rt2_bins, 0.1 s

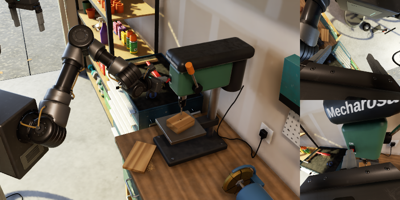R 581 -520 461, 91 -33 -26, -35 -94 0, 0. L 314 -48 744, 0 0 -100, 0 100 0, 110. Camera -540 -912 1187, 75 31 -58, 38 -92 0

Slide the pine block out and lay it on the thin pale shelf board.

0 121 131 116 130 131 126 164 128 128 128 128 128 128 0
